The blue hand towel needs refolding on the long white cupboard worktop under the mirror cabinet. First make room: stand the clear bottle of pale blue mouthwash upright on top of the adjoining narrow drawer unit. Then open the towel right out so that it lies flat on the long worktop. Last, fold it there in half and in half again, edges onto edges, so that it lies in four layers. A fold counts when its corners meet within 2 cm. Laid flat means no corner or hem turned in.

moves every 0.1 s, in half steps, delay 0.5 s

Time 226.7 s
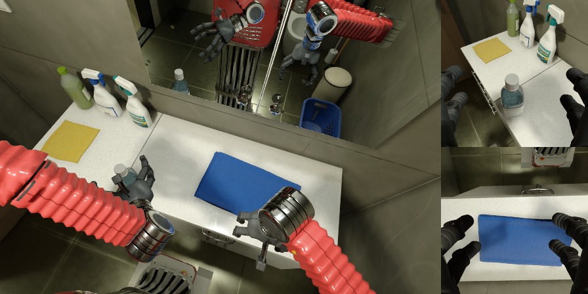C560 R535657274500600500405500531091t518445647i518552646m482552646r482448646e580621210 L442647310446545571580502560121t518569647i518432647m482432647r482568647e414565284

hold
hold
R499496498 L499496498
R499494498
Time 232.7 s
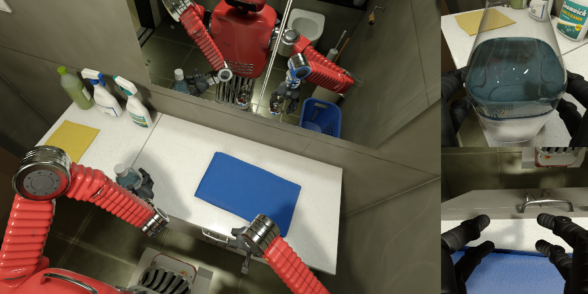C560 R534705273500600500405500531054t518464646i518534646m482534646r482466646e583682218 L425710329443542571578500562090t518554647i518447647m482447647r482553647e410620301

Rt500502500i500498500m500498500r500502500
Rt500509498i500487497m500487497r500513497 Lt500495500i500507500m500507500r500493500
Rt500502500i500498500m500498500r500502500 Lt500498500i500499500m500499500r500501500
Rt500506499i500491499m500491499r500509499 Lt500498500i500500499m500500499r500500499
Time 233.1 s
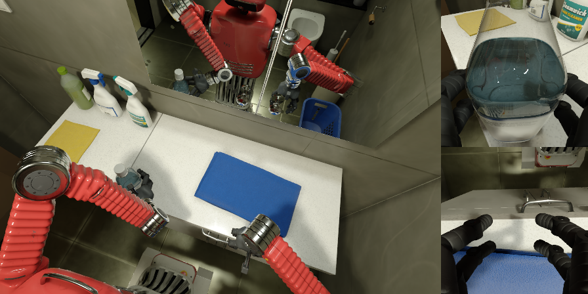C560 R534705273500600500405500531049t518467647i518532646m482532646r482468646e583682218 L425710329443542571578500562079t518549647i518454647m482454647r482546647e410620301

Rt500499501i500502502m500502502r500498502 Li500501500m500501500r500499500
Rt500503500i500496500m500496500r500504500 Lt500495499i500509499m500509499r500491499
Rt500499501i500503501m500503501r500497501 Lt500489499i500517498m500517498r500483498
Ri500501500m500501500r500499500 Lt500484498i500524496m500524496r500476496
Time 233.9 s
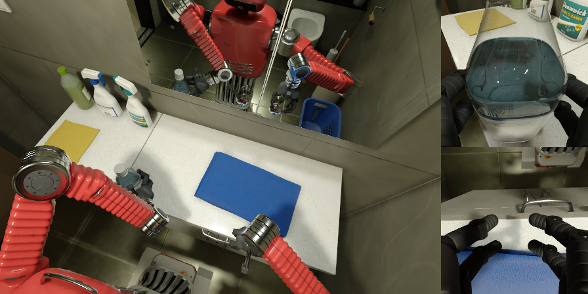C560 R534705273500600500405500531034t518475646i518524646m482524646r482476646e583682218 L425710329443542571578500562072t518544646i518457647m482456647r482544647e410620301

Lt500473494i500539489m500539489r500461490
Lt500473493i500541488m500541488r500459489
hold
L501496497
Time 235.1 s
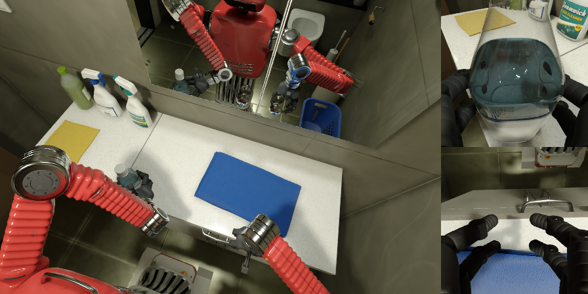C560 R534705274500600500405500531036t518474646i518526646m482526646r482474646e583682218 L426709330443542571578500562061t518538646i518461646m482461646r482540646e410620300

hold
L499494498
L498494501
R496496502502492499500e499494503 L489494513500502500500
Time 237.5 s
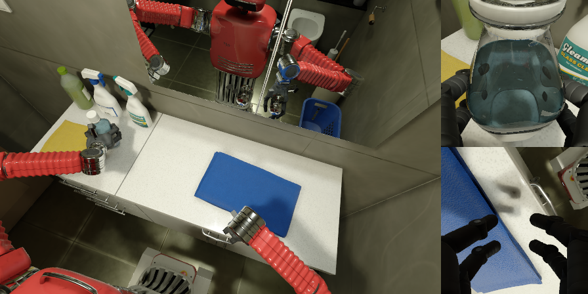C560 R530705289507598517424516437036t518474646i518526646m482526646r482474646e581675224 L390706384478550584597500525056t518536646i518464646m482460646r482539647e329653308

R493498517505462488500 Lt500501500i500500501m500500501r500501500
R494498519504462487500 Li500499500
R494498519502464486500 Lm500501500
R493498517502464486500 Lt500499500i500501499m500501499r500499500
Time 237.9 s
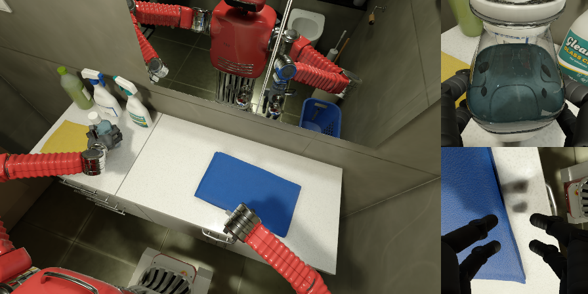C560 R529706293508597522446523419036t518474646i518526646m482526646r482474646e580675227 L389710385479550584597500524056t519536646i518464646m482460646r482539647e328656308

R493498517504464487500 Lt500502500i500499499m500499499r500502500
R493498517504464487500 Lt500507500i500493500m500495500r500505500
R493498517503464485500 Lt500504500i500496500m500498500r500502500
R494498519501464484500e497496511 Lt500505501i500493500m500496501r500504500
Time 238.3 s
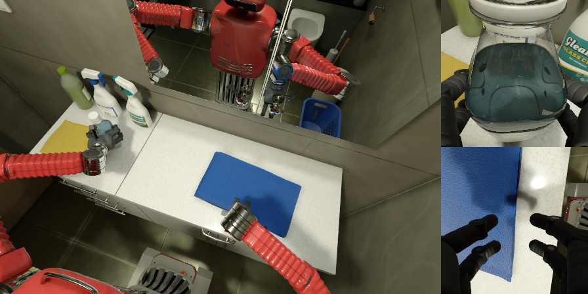C560 R528706298511596527472529408036t518474646i518526646m482526646r482474646e580676230 L390710385479550584597500524063t519539646i518461647m482457647r482543647e328656308

R494498519501464484500e497492508 Lt500502501i500497500m500498500r500502500
R493496517502464483500 L499498498t500505500i500495500m500495500r500505500
R493498517502464483500 Lt500502500i500498500m500498500r500503500
R492498520502464483500 L503496492t500505500i500495500m500495500r500505500
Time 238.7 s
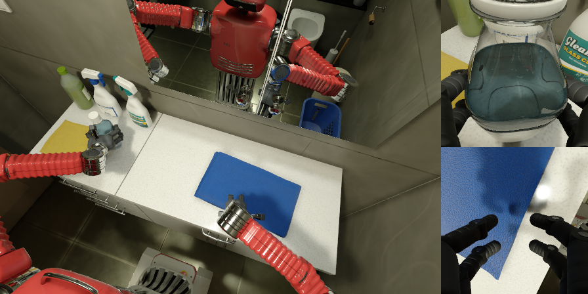C560 R526706302512594532501532405036t518474646i518526646m482526646r482474646e579676233 L390710385479550584597500524071t519544646i518457647m482454646r482546647e328656308

R492498520502464481500 L505492479t500502500i500498500m500498500r500502500
R493498517502466481500 L510482454t500504500i500495500m500495500r500505500
R493498517500466482500 L514476432t500501500i500499500m500498500r500502500
R493498517500466482500 L518472421t500504500i500496500m500495500r500505500
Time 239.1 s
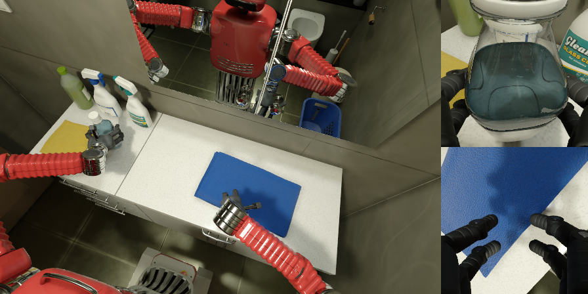C560 R525706306515592536529531410036t518474646i518526646m482526646r482474646e577675235 L390710385479550584597500524081t519548647i518452647m482450647r482549647e328656308

R494498519502466481500 L519474423t500507500i500494500m500494500r500507500
R493498517501466479500 L513480443t500506500i500494500m500495500r500505500
R493498517501466479500 L508488471m500498500
R492498520501466479500 L502494490
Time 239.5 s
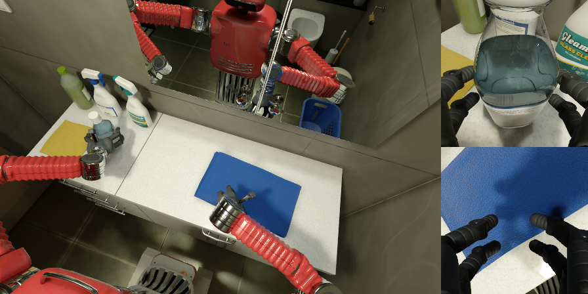C560 R524706311517590541556526421036t518474646i518526646m482526646r482474646e576675238 L391708378479550584597500524088t519552647i518448647m482446647r482553647e328656308

R494498519500468478500 Le504492500
R495498516499472480500
R495498512501474484500
R497498506500484491500
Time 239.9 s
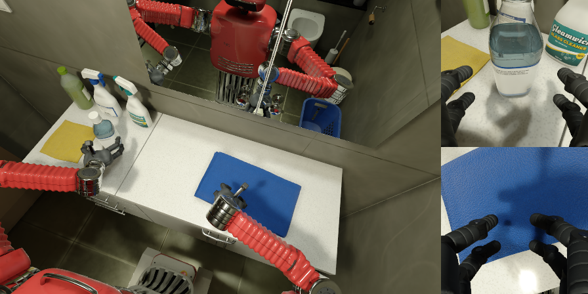C560 R522707315519587545577516438036t518474646i518526646m482526646r482474646e575675241 L395704365480550584597500524100t519558647i518442647m482441647r482559647e327654307

R498496501500494496500
hold
hold
R500498500
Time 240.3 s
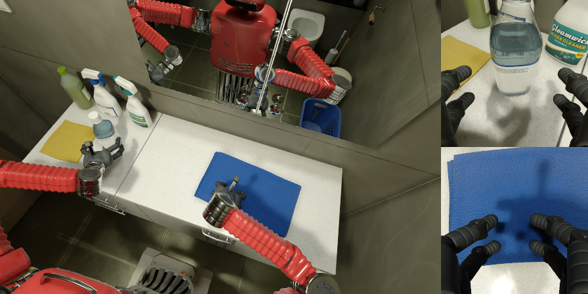C560 R521707319521585549590503457036t518474646i518526646m482526646r482474646e574674243 L395703364479550584597500524101t519558647i518442647m482441647r482559647e328653307

hold
R498498501 L501498497t500499500i500501500m500501500
R492498511502500499500 L510500497500504500500m500502500r500498500
R487500527505500497500 L523504497497510499500t500497500m500501500r500500499
R478502545507500496500 L537508497496516500500t500497500i500503500m500504500r500497500
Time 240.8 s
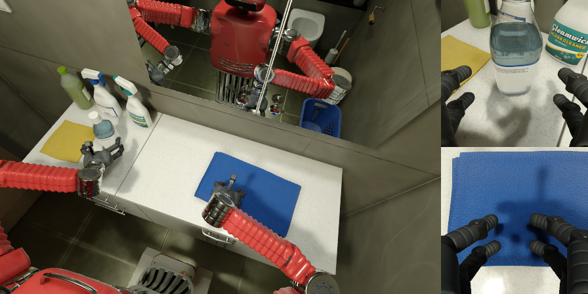C560 R521707320521584550592500462036t518474646i518526646m482526646r482474646e574674243 L395703364479550584597500524101t519558647i518442647m482441647r482559647e328653307

R470502560510500497500 L546512498493522499500t500496500i500505500m500504500r500496500
R469504566512500496500 L549512499493524499500m500504500
R469504566512498496500e468500543 L548512497491524500500t500498500i500505500m500504500r500496500
R469502566512498496500 L552512496491524500500t500498500i500505500m500504500r500496500
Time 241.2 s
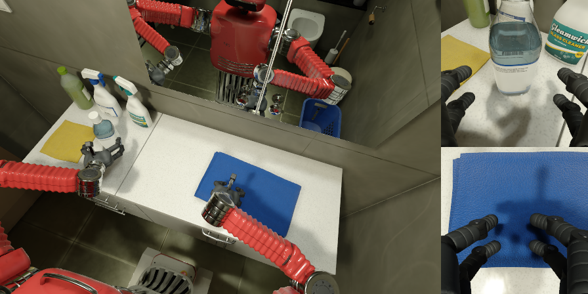C560 R520707321521584551592500462036t518474646i518526646m482526646r482474646e573674245 L395704364480550584597500523100t519558647i518442647m482441647r482559647e328653307

R469502566511500494500 L553512497493524499500t500498500i500505500m500504500r500496500e516496510
R467504567511500494500 L553514497493524499500t500497500i500505500m500505500r500496500e516494510
R468504564512500496500 L550512501493524499500t500496500i500505500m500505500r500496500
R476500553510500497500 L552512509493524499500i500505500m500505500r500496500
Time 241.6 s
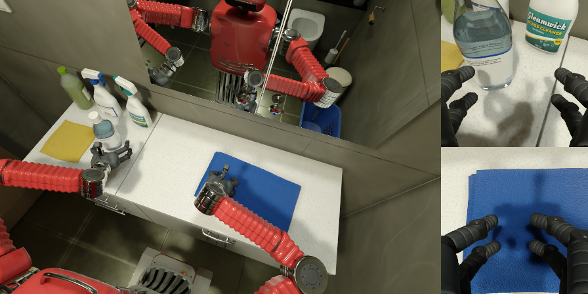C560 R515708333523580555592500461036t518474646i518526646m482526646r482474646e567675254 L405707364492554584600501509092t519554647i518446647m482445647r482555647e331653309

R480500540508500498500 L556510516493522499500t500496500i500505500m500505500r500496500
R488498524 L558512524494522501500t500494500i500505500m500505500r500496500
L560512530494522501500t500496500i500505500m500505500r500494500
R499496498502500499500 L561510531495520503500t500494500i500505500m500505500e542498521
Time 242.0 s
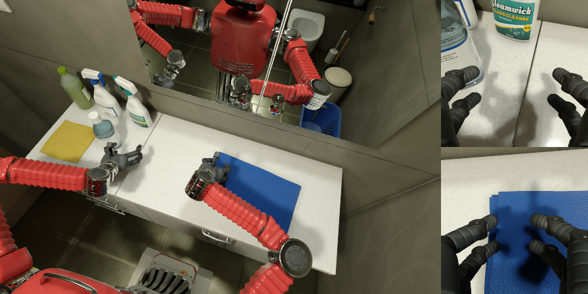C560 R509709348526575561592499462036t518474646i518526646m482526646r482474646e559675264 L416710364506559581600501492084t519551647i518452647m482450647r482551647e334652311

L561510531495520503500i500505500m500505500r500495500e546492519
L560510534494520501500t500495500i500505500m500505500r500495500
L559510535494520501500t500495500i500505500m500505500r500495500
L560510532496520500500t500495500i500505500m500505500r500495500
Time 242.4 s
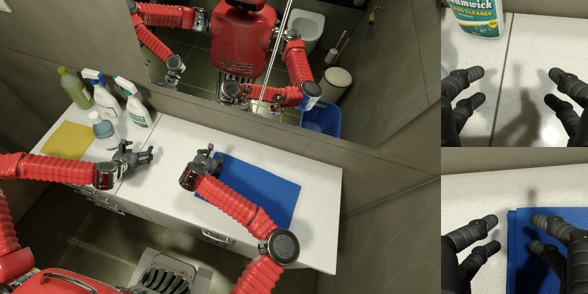C560 R505710358527571565592500462036t518474646i518526646m482526646r482474646e553676269 L429714367519563575597501475073t519546647i518457647m482456647r482546647e340652314

L559510530496520500500t500495500i500505500m500505500r500495500
L552512527496518502500t500495500m500505500r500495500
L541514524496516502500t500495500r500495500
L524518512i500505499m500505499r500495499
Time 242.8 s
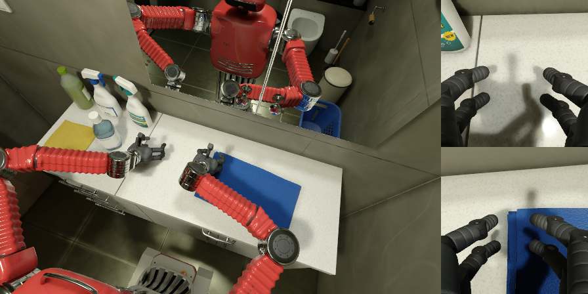C560 R505710358527571565592500462036t518474646i518526646m482526646r482474646e553677269 L442717374528567569592501461061t519540647i518463647m482461647r482541647e349652319

L508522503t500491498i500514497m500514497r500486497e514510506
R499496498 L501522497t500499500i500501500m500502500r500498500
L500516500i500496501m500497501
L497516499t500504501m500492502r500506502
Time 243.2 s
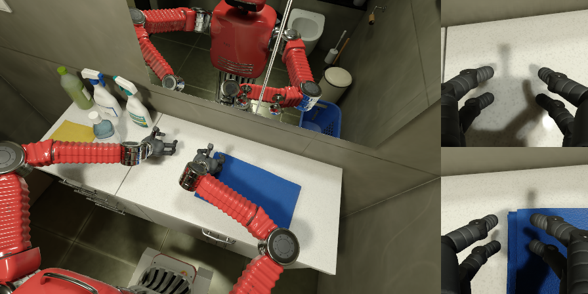C560 R505710358527571565592500462036t518474646i518526646m482526646r482474646e553676269 L455720381536570562586500449050t519534647i518468647m482467647r482535647e358653322

Lm500491502r500507502
L497516499498500501500m500490502r500508502
Lm500489502r500510502
Lm500488503r500511503
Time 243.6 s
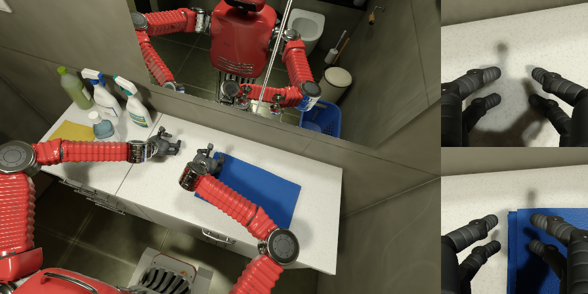C560 R504710358527571565592500462036t518474646i518526646m482526646r482474646e553677269 L458724383539570560584500446035t519527646i518476645m482475645r482526645e362655323

Lm500487503r500512503
Lm500486503r500512503
L496518500m500486503r500512503
R501498502 Lm500486502r500512502
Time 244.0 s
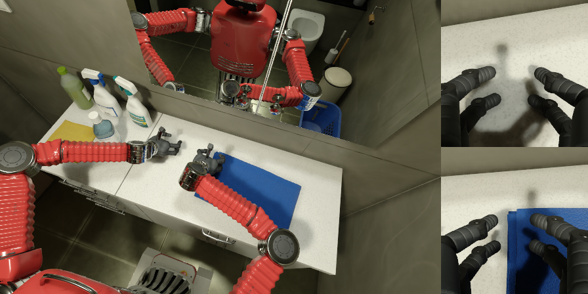C560 R505710357527571565592500462036t518474646i518526646m482526646r482474646e553677269 L459724383539570560584500445045t519530647i518470647m482475645r482525645e362655324

Lr500512502
R499498503 Lm500487502r500512502
R499498503 Lr500512502
hold
hold
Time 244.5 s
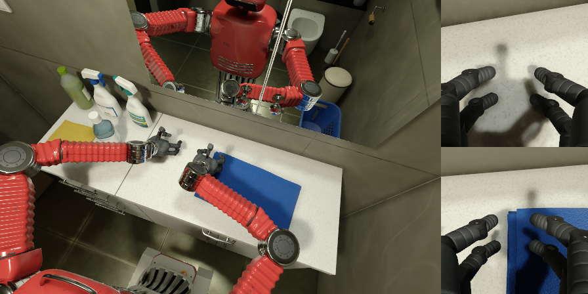C560 R505710357527571565592500462036t518474646i518526646m482526646r482474646e553677269 L458724383539570560584500445045t519530647i518470647m482471646r482528646e362655324

R497504515 L487500496
R493512531 L477478490m500490502
R485520546 L468452487m500495501
R482524552 L468436483m500506499r500496499
R484526547 L479454486m500509498r500491498
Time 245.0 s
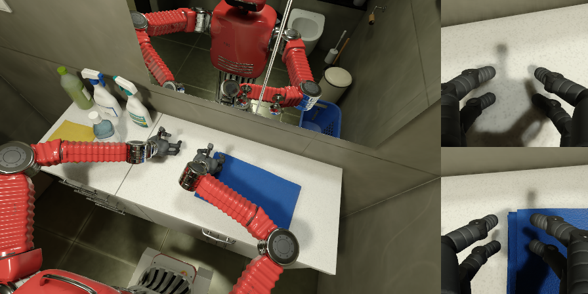C560 R505710358527571565592500462036t518474646i518526646m482526646r482474646e553677269 L458724383539570560584500445045t519530647i518470647m482468647r482531647e362655323

R490530537 L491480496m500509498e492486493
R498526519 Lr500494499e501490497
R505518502
R515510490
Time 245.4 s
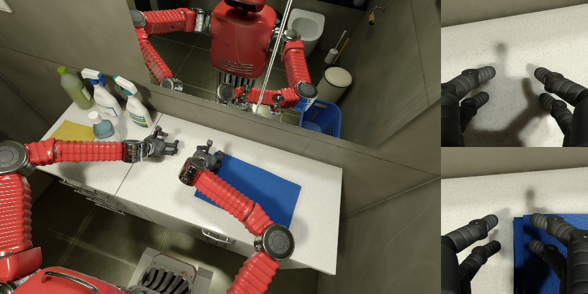C560 R503713364527571565592500462036t518474646i518526646m482526646r482474646e549678272 L454720381539570560584500445045t519530647i518470647m482459649r482540648e357653322

R525504487
R531500486
R529498487
R525500487
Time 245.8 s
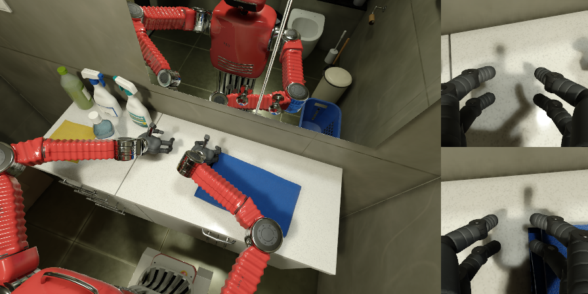C560 R501718372527571565592500461036t518474646i518526646m482526646r482474646e543681276 L452714380539570559584500445045t519531647i518470647m482468647r482533647e354649320

R518502491t500501500i500499500m500499500r500501500
R511504494t500503499i500496499m500496499r500504499
R505504497t500501500i500499500m500499500r500501500
hold
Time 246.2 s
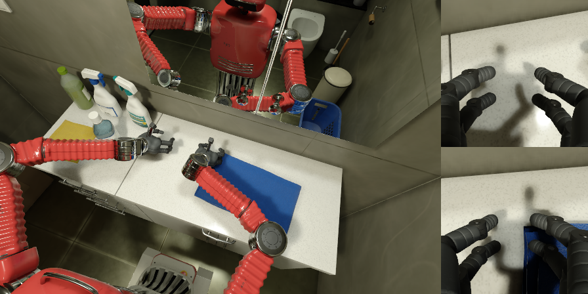C560 R506721370527571565592500462036t518474646i518526646m482526646r482474646e547682273 L452714380539570560584500445045t519531647i518470647m482469646r482531646e354649320

R503498496t500505499i500491498m500492498r500509498
R503498496t500500501i500500501m500500501r500500501
R503498496t500503501i500497501m500498501r500503501
R503498496t500503501i500498501m500498502r500502501
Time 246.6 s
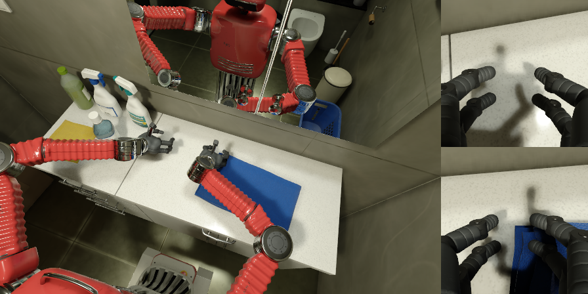C560 R510721368527571565592500462035t518475646i518525646m482524646r482475646e551682271 L452714380539570560584500445045t519531647i518470647m482469646r482531646e354649320

R504498498t500505500i500495500m500497501r500505500
R504498498t500506500i500494500m500496501r500506500
R504498498t500505500i500495500m500496500r500505500
R503498496t500505500i500495500m500496500r500505500
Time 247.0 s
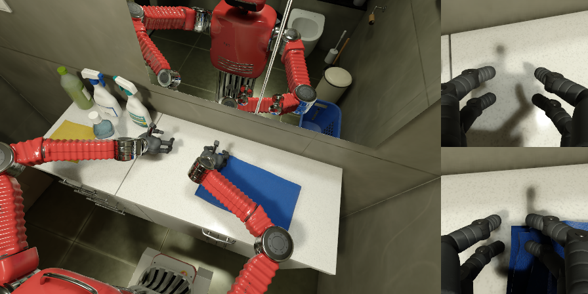C560 R510722368527571565592500462026t518478646i518520645m482519645r482480645e551682270 L452714380539570560584500445045t519531647i518470647m482469646r482531646e354649320

R503498496t500505498i500492497m500492497r500508497
R504498498t500513495i500481492m500481492r500519492
R504498498t500502500i500498500m500498500r500502500
Rt500501502i500501503m500503502r500497502
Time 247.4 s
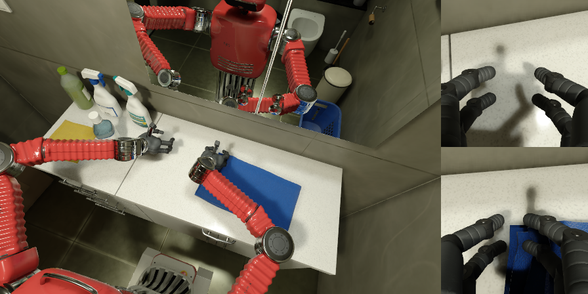C560 R511722368527571565592500462020t518482647i518517647m482517647r482483647e552682270 L452714380539570560584500445045t519531647i518470647m482469646r482531646e354649320

R503498496t500500502i500502503m500505502r500495502
Rt500503501i500498501r500497501
R504496498t500505500i500495500
R505486497t500505500i500495500
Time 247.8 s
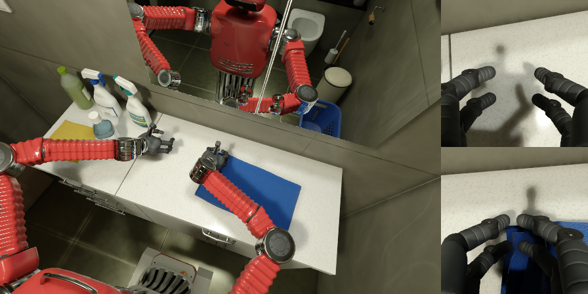C560 R512722367527571565592500462001t518490645i518507644m482509644r482492644e552682270 L452714380539570560584500445045t519531647i518470647m482469646r482531646e354649320

R512474494t500506500i500495500
R518460491t500506499i500493499
R521452489t500508496i500488495m500491497r500510497
R520456490t500517491i500475486m500478490r500523490
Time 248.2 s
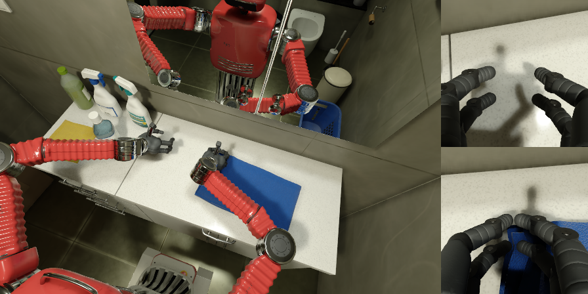C560 R512722367527571565592500462000t518492647i518507646m482510646r482488646e553682269 L452714380539570560584500445045t519531647i518470647m482469646r482531646e354649320

R516466492t500525484i500464475m500468481r500533481
R509478495t500527483i500462472m500470481r500530480
hold
Ri500462473
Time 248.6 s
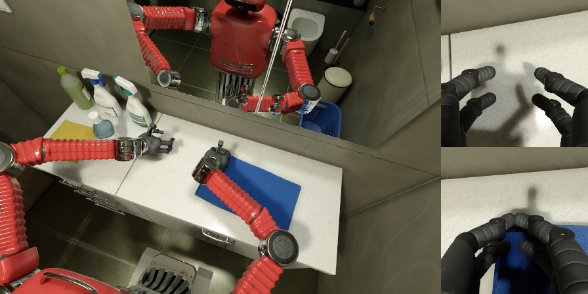C560 R514719366527571565592500462000t518494648i518507648m482512646r482488647e554680268 L452714380539570560584500445045t519531647i518470647m482469646r482531646e354649320

Rt500522486i500467477m500475485r500525484
Rt500515490i500476485m500484491r500516490
Rt500508495i500486492m500494497r500507496
Rt500501498i500496497m500503501r500497500
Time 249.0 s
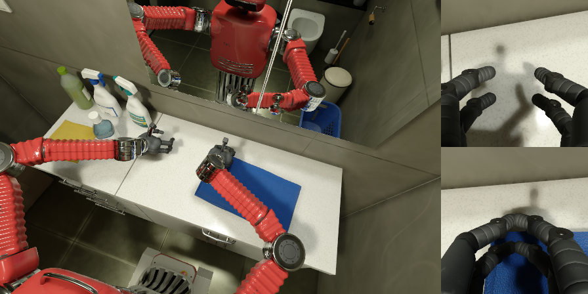C560 R518711365527571565592500462000t518496647i518505648m482505644r482495644e557677266 L452714380539570560584500445045t519531647i518470647m482469646r482531646e354649320

Ri500497498m500503501
R501496497t500502498
R500496496
hold
Rt500502499m500499500r500501500
Rt500496500i500502500m500504502r500495502
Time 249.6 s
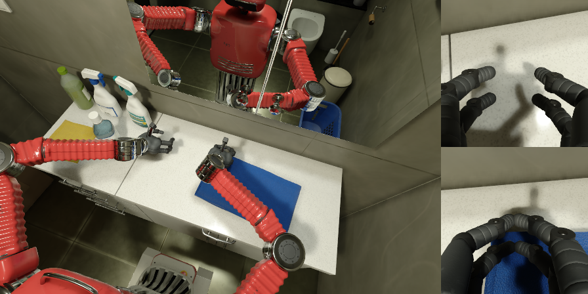C560 R518711365527571565592500462000t518494646i518506647m482507644r482493644e557677266 L452714380539570560584500445045t519531647i518470647m482469646r482531646e354649320

Rt500499500m500500501r500499502
R497498499t500495500i500507500m500502501r500498502
R492500502i500505501
R484502504t500495500i500506500m500503500r500497500
R479504507
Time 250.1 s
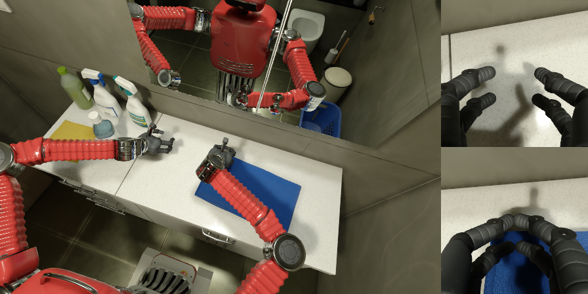C560 R518711365527571565592500462000t518493646i518506647m482508645r482492644e557677266 L452714380539570560584500445045t519531647i518470647m482469646r482531646e354649320

R475504508t500496501i500504500m500505501r500495500
R473506509
R472506508t500496500i500504500m500505500r500495500
R474506507t500497500m500504500
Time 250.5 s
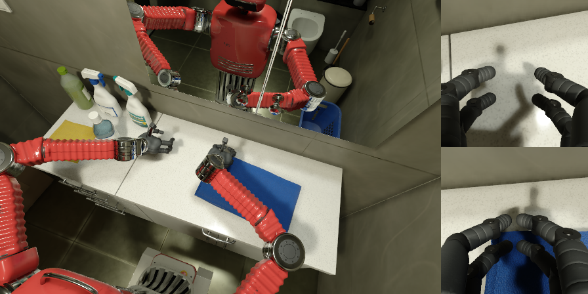C560 R517711365527571565592500462007t518489646i518511647m482510646r482490647e556677266 L452714380539570560584500445045t519531647i518470647m482469646r482531646e354649320

R475504508i500503500m500504500r500497500
R473504509t500497500i500503500m500504500r500496500
R473504509t500497500i500503500m500504500r500496500
R475506508t500496500i500505500m500505500r500495500
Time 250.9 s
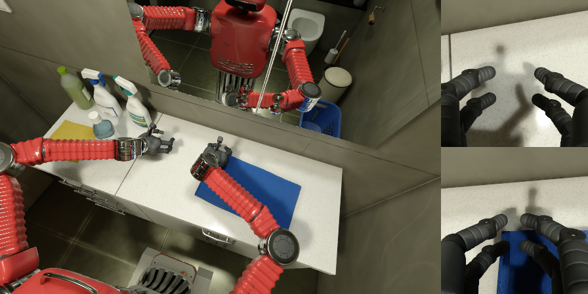C560 R513712367527571565592500462014t518485646i518515647m482513646r482486646e553678269 L452714380539570560584500445045t519531647i518470647m482469646r482531646e354649320

R475506508t500498500i500503500m500503500r500497500
R479504507t500496500i500505500m500505500r500495500
R482506505i500503500m500503500r500497500
R490510503t500497500i500503500m500503500r500497500
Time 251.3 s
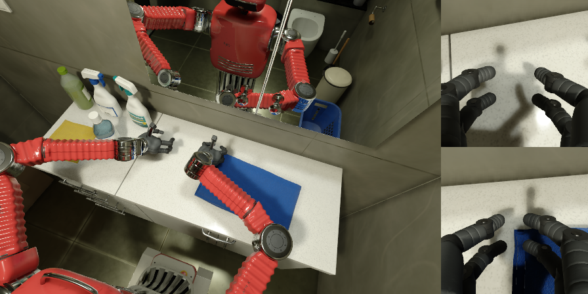C560 R507714369527571565592500462022t518481646i518519647m482519647r482482647e549679273 L452714380539570560584500445045t519531647i518470647m482469646r482531646e354649320

R497514499
R503516496
R510514493
R520506490
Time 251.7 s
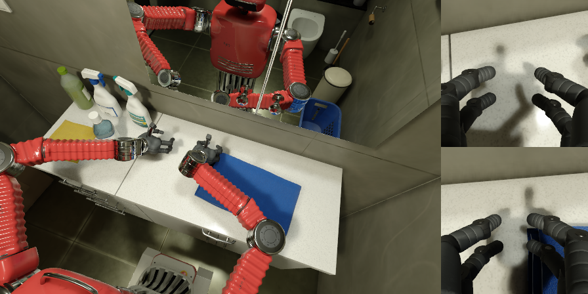C560 R502716371527571565592500462030t518477646i518523647m482523647r482477647e545680275 L452714380539570560584500445045t519531647i518470647m482469646r482531646e354649320

R528500488
R531496486
R527498486
R525500487
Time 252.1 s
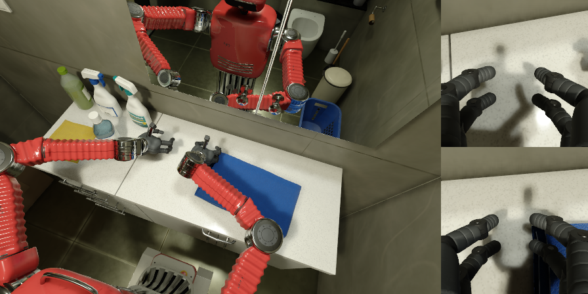C560 R501719372527571565592500462036t518474646i518526647m482526647r482474647e544681276 L452714380539570560584500445045t519531647i518470647m482469646r482531646e354649320

R516502492
R509502495
hold
hold
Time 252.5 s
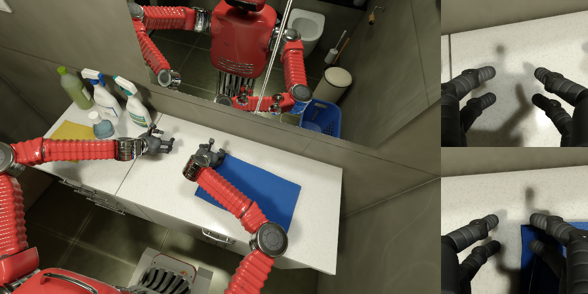C560 R506721369527571565592500462036t518474646i518526647m482526647r482474647e548682273 L452714380539570560584500445045t519531647i518470647m482469646r482531646e354649320

R499498498
hold
Rm500501500
R499494498
